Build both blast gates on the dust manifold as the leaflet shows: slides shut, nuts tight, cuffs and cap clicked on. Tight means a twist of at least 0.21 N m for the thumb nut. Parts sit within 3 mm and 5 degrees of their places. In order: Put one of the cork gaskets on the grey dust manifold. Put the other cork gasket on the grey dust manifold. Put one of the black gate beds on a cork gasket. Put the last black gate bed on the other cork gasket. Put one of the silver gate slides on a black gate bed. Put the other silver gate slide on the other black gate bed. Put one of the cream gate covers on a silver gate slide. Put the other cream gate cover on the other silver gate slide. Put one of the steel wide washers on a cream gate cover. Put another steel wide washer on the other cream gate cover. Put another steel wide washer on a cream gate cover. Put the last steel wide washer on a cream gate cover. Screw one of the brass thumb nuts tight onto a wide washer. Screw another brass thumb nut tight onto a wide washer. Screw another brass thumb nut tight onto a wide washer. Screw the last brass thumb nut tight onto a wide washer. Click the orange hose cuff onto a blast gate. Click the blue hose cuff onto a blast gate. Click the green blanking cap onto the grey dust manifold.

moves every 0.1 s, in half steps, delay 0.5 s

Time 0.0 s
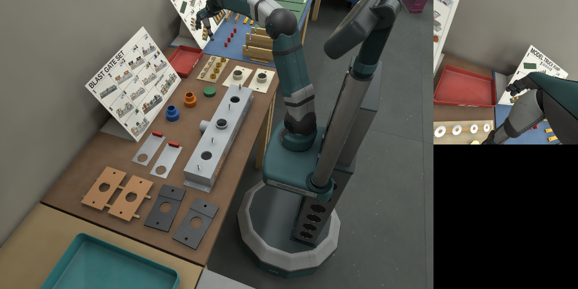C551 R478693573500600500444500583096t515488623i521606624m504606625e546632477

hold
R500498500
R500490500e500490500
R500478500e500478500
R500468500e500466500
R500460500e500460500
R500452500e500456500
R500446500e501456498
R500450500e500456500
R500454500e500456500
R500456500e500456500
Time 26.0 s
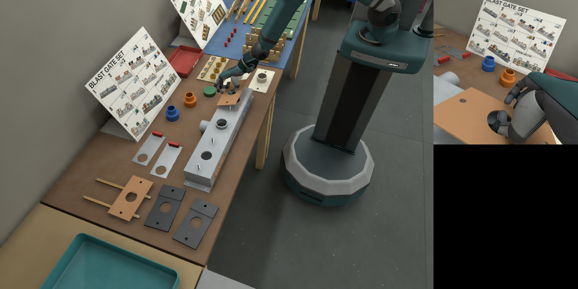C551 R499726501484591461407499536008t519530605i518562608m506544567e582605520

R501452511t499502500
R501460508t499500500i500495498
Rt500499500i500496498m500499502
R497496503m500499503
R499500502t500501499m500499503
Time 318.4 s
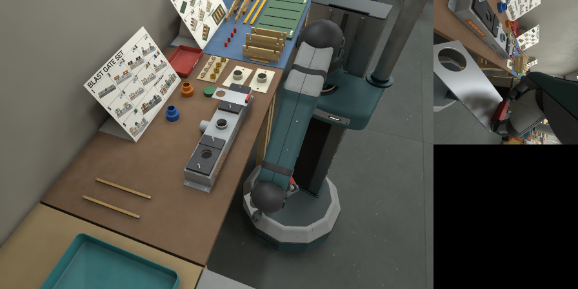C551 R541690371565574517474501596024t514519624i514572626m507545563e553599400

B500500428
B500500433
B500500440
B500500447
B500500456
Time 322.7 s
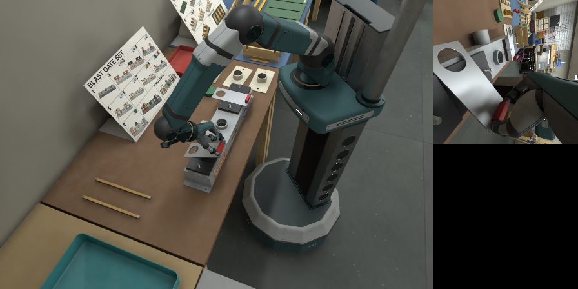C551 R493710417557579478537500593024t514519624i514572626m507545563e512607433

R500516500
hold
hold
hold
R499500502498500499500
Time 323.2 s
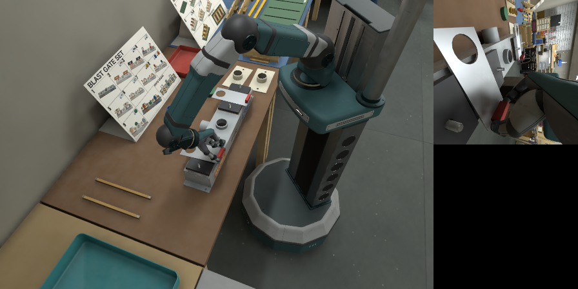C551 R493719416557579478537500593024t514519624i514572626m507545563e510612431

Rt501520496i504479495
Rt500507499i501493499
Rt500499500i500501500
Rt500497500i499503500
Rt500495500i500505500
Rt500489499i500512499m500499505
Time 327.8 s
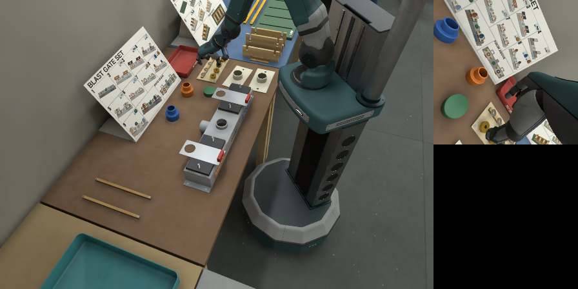C551 R483712536508596528403501525045t515505624i515588626m507544574e537581496

hold
B498500501
B491500505
B481500511
B470500518
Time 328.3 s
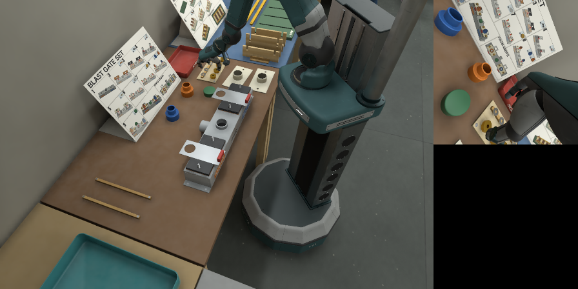C551 R483715536508595529403500525045t515505624i515588626m507544574e535582497

B461499523
B453499528
B446498532
B439498535
R501500498500498500500 B434498538
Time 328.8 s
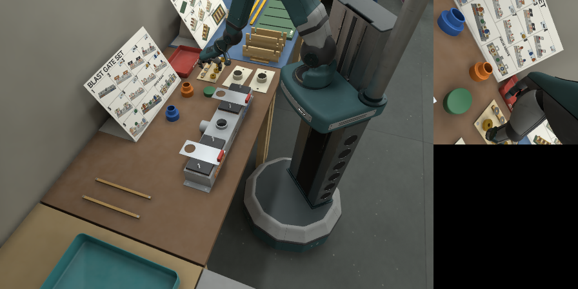C551 R486715536507595529403500523045t515505624i515588626m507544574e542582498

B431498539
B429497542
B430497541
B431497539
B434498536
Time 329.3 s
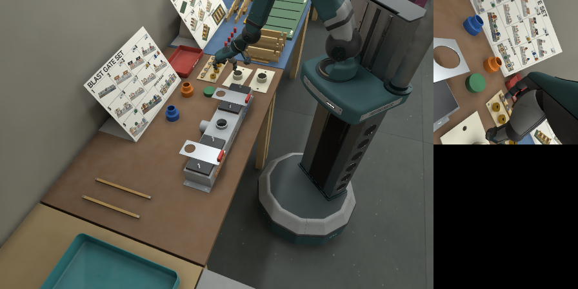C551 R505715535504595530401500512045t515505624i515588626m507544574e566582504

R497500500500500500500 B438498534
B445498532
R498500499 B453498528
B461499522
B470499516
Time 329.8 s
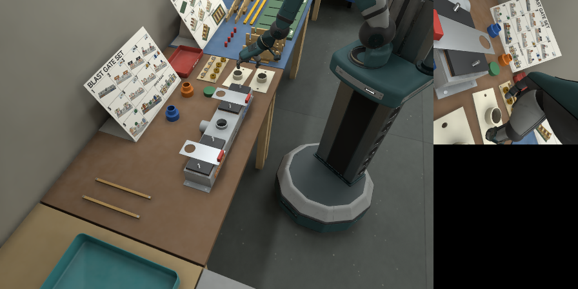C551 R530715536499595530400500496045t515505624i515588626m507544574e595582515

R499502502 B479499511
B490500505
hold
hold
hold
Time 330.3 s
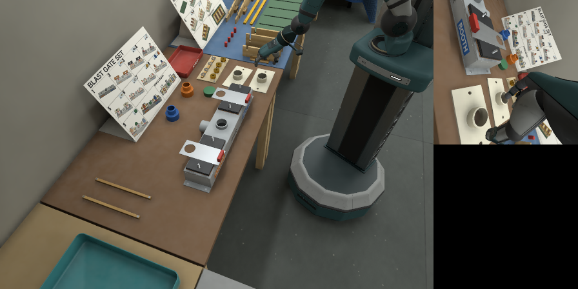C551 R548715540496595530401500486045t515505624i515588626m507544574e613582524

hold
R492514504 B500500500
R481530505
R472548508
R471556510500502500500
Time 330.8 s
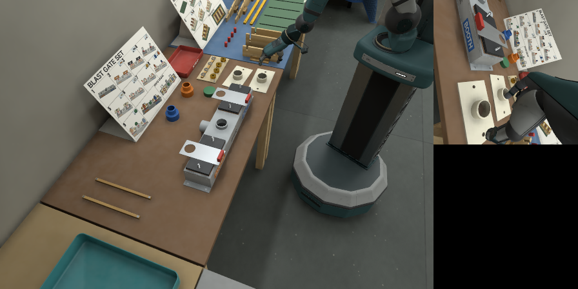C551 R550715541496595530401500485045t515505624i515588626m507544574e614582526

R478550508
R488536505
R496518502
R500506500
hold
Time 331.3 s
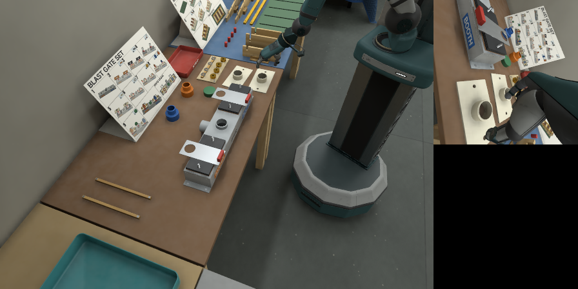C551 R546722543496595530401501485045t515505624i515588626m507544574e606590528

hold
R500518497
R500534497
R498540499500500500500
R500534500
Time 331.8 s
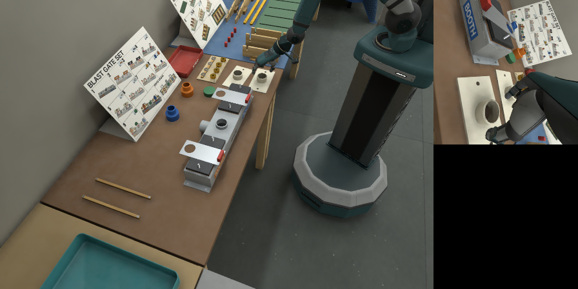C551 R544729544496595530401500485045t515505624i515588626m507544574e602594529

R501520498
R501508498
hold
hold
Rt500505500i500497500
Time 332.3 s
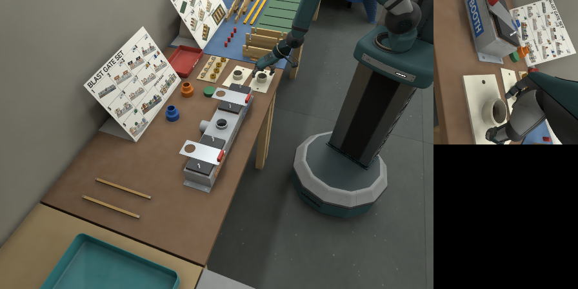C551 R544735543496595530401501485045t515505624i515588626m507544574e597600530

hold
Rt500505500i500497500
Rt500504500i500496500
Rt500504500
Ri500496500
Rt500503500i500496500
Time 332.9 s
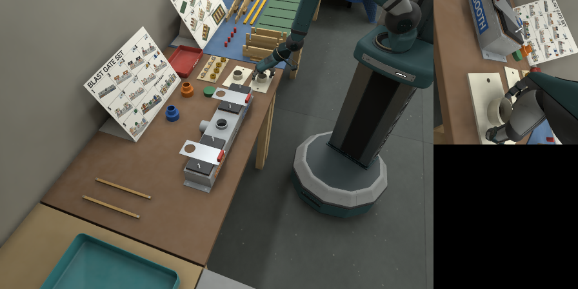C551 R544737543496595530401500485042t515508624i515586626m507544574e596600530

Rt500503500i500495500
Rt500504500i500495500
Rt500504500i500494500
Rt500504500i500499500
Ri501495499
Rt501508499i501490498m500500497
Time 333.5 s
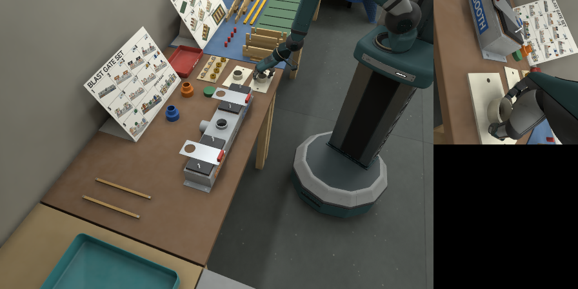C551 R544737543496595530401500485031t515515624i515579626m507544574e596600530

Rt501513498i502486497
Ri501487498m500500497
Rt501514498i501487498m500500497
Rm500500497
Rm500500497
hold
R500500500500502500500t501513498m500500497
R499500502493508499500t501512498i501488498m500500497
R497498503486518498500t501511498i501489498m500500497
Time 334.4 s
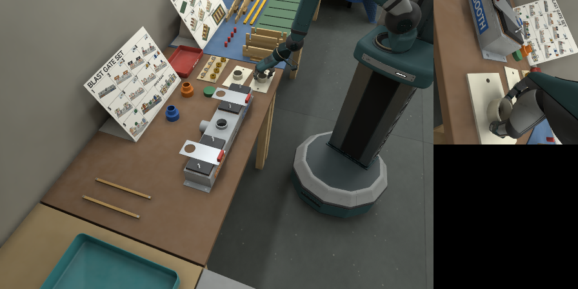C551 R544737543496595530401500485027t515517624i515575625m507544570e596600530

R499498504480528499500m500501498
R499498504476534501500t501510499i501490499m500501498
R498498506473536501500
R498500506475536502500
R501500506478534505500
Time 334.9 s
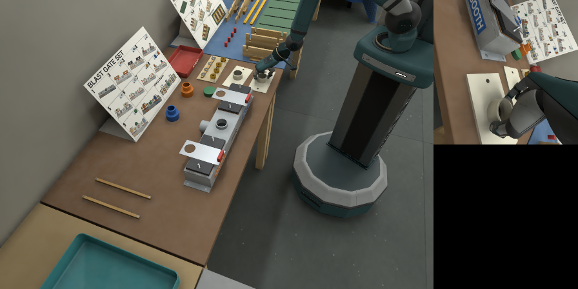C551 R544737543498597525400500491027t515517624i515575625m507544565e597600531

R502500504483526504500
R502500501494506501500
R501500498507490498500
hold
hold
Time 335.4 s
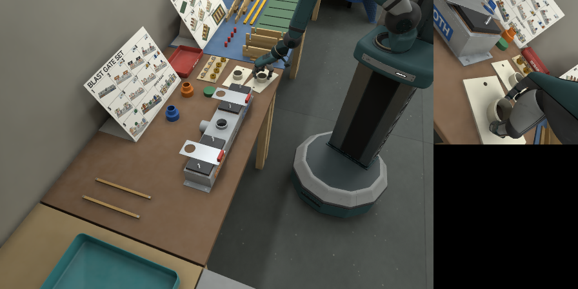C551 R544737544501600503403500523028t515517624i515575626m507545563e597600533

hold
R498500499t501513498i502487498
hold
Rt501514498
hold
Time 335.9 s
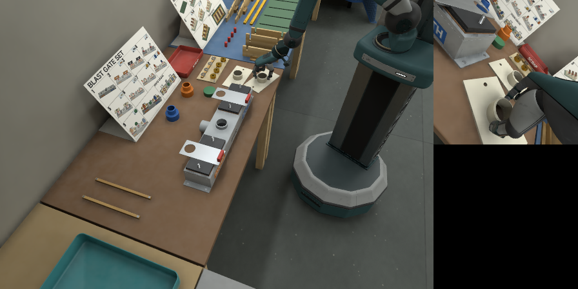C551 R544737544501600503403500522028t515517624i515575626m507545563e597600533

hold
R500480500
R500458500
R501442498
R501434498
R498432499501498498500
R494432495
R488436483500496500500
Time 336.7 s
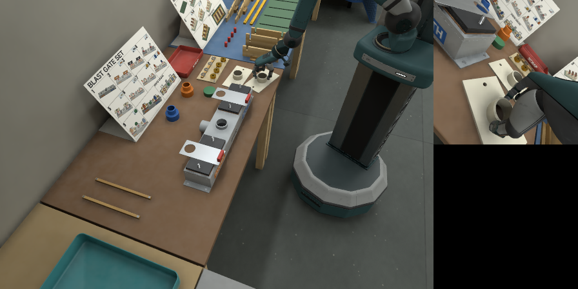C551 R544734544501600503403500522028t515517624i516575626m507545563e600597532

R479442466500492500500
R461452441500486500500
R444464420500480500500
R431478401500476500500
R426488392500476500500
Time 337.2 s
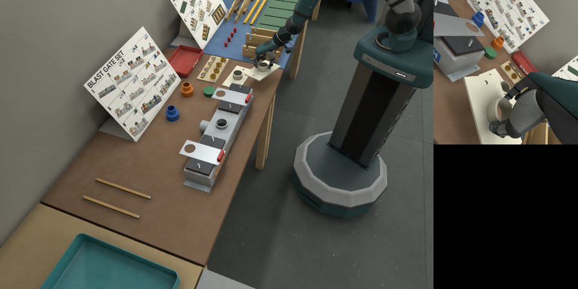C551 R543717543501600503402500521028t515517624i516575626m507545563e611585528

R426492386500476500500
R426494386500478500500
R431496393499480502500
R440500406499484502500
R457508433499488502500
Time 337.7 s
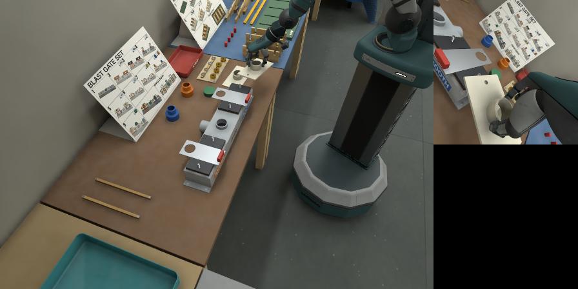C551 R530708525500600504400500505028t515517624i516575626m507545563e610585519

R473514457
R488510477
hold
R500500497
R500500500500500500500
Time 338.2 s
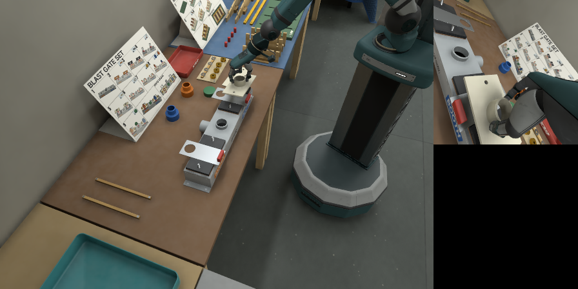C551 R512707499500600504401501487028t515517624i516575626m507545563e602592509

R500500500
hold
R500502503502498501500
R499506504
R499508504
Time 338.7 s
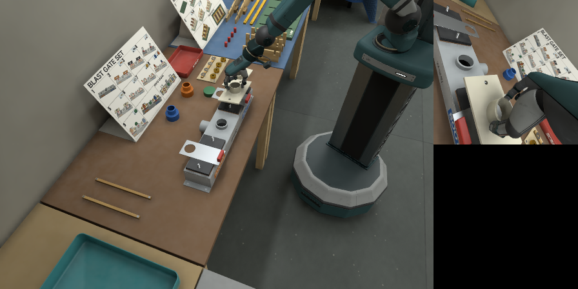C551 R510709495500600503401500485028t515517624i516575626m507545563e600594508

R500506503
hold
hold
R500500500
Rt502513498
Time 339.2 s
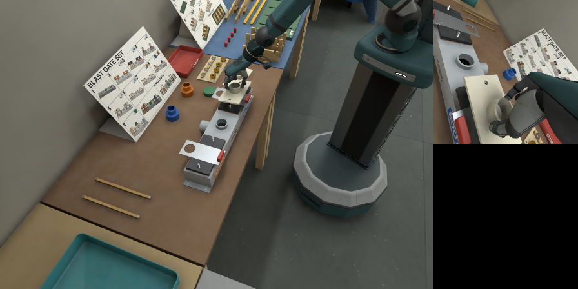C551 R510710496499600504401500484028t515517624i516575626m507545563e600595508

hold
hold
R500502500
R500504500
R500506500
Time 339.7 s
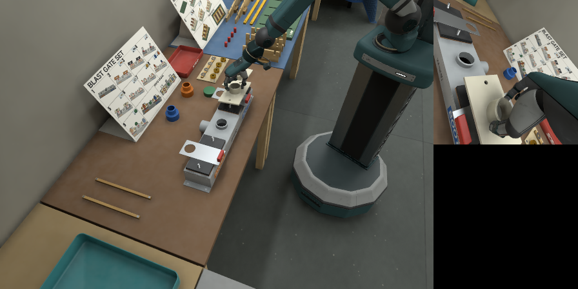C551 R510711496499600504401500484028t516517624i516575626m507545563e599595508

R500506500
R500512500
R500516500
R500516500
R501510498
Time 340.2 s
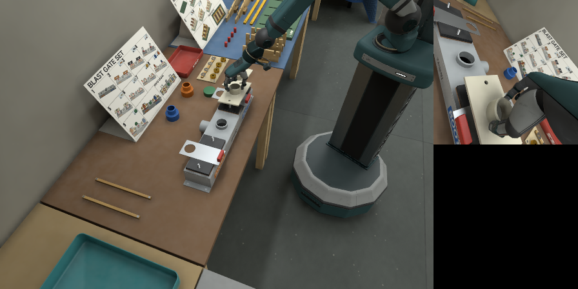C551 R510711496499600504401500484028t516517625i516575626m507545563e599595508

R501508498
R500508497
R500508497
R501508498
hold
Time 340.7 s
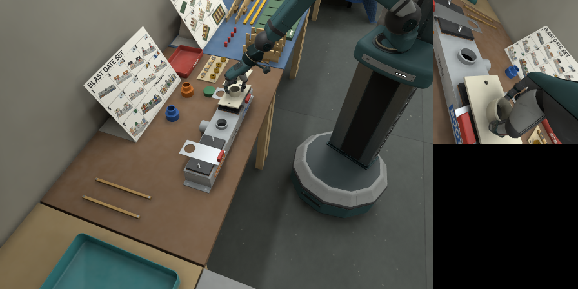C551 R510715496499600504401500484028t516517625i516575626m507545563e597597508

hold
hold
Rt500507499i500493499
Rt501500500i500499500
Rt500498500i500502500
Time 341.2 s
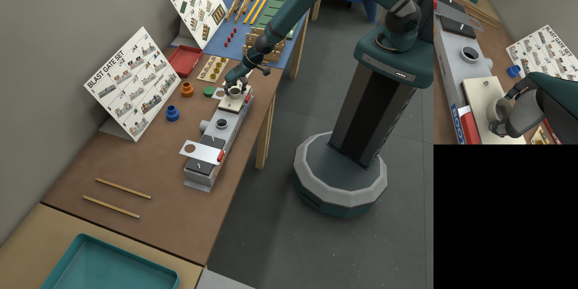C551 R510717495499600504401500484028t516517625i516575626m507545563e596598508

Rt500496500i500504500
Rt499490500i500511500m500499503
Rt499489500i500512500m500499506
Rt499492500i500508500m500500506
Rt500497500m500500506
Rm500500505
Rm500500504
hold
R500498500
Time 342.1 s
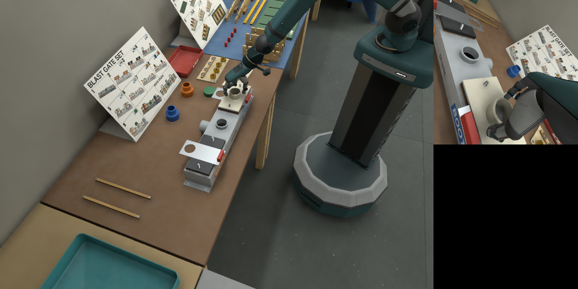C551 R510717495499600504401500484045t516506625i516588626m507544567e596598508

R501494508502500501500m500500501
R502490525503500503500
R505490556504502501500
R508498587507506501500
R510504613510508501500
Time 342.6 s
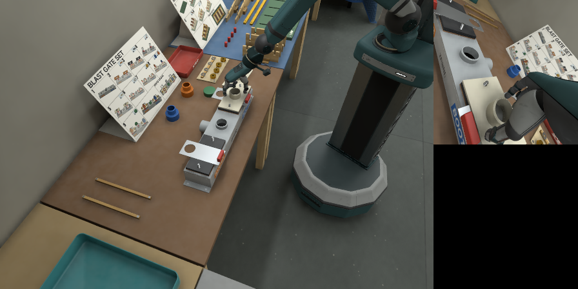C551 R510717495499600504401500484047t516504625i515589626m507544574e596598508

R511508627512508502500
R512512635513508500500
R514516636513508500500
R511524627513508500500
R510538610511506499500
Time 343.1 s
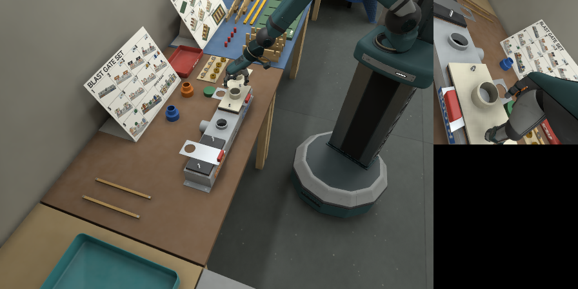C551 R511716512498600509401499488047t516504625i515589626m507544574e598596515

R509548580508504499500
R504548545
R503536518502502501500
hold
hold
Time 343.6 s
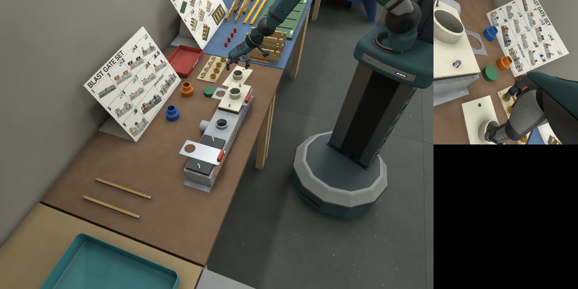C551 R515721545499598520400500495047t516504625i515589626m507544574e597599528

hold
hold
hold
R499518502
R499534502
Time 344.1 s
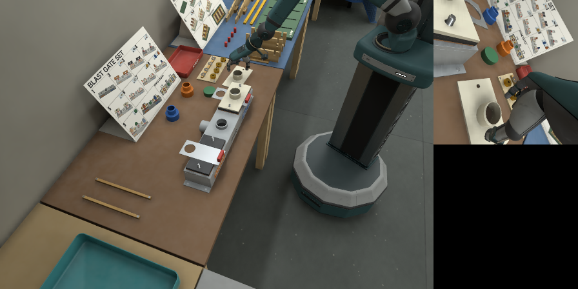C551 R515729551499598522400500496047t516504625i515589626m507544574e594604532

R497540500
R498536499
R501522498
hold
hold
Rt499503500i499497500
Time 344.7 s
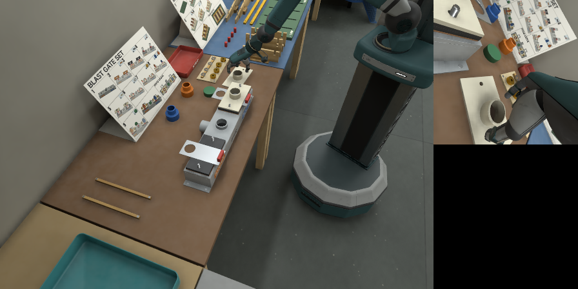C551 R515734551499598522400500496047t516504625i515589626m507544574e591608532

hold
Rt500503500
Rt500503500i500498500
Rt500503500i501498500
Rt500503500i501498500
Rt500503500i500497500
Rt500503500
Rt500503500i500497500
Rt500503500i500496500
Rt500503500i500496500
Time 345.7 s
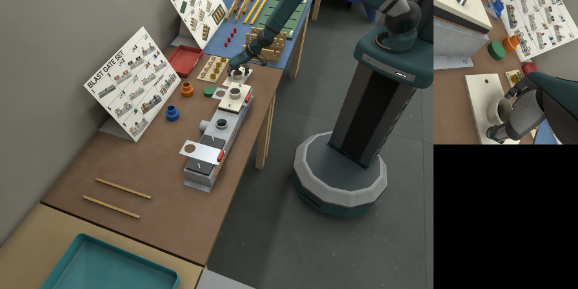C551 R515737551499598522400500496040t515509625i515585626m507544574e590610533

Rt500503500i500495500
Rt500504500i500494500
Rt500504500i500494500
Rt500500499i500498500
Rt501505499i501493499m500500499
Rt501511499i501489498m500500497
Rt501514498i501486497
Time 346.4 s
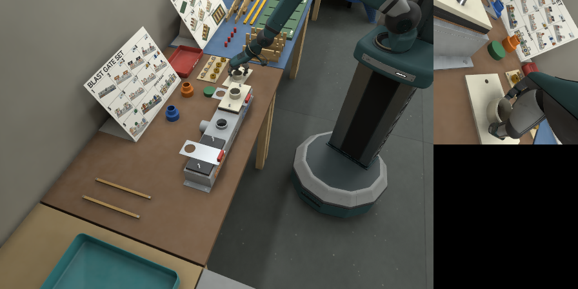C551 R515737551499598522400500496030t515515625i515577626m507544574e590610533

Rm500500497
Rt501515498i502486497m500500497
Rm500500497
Rm500500497
hold
R500500500498502499500t500514498m500500497
R503500500490512499500t500513498i501488498m500500497
R506498502483524502500t500512498m500500497
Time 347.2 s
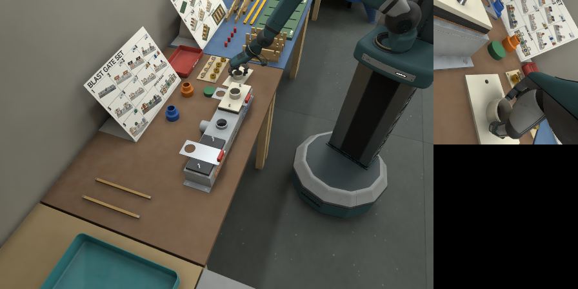C551 R515737551499598522400500496028t515516624i515574625m507544569e590610533

R509498502475536502500m500501498
R512500502468544504500t501511499i500489498m500501498
R514500502465550507500
R514500502465550510500t502511499
R512500505467548514500i501490498
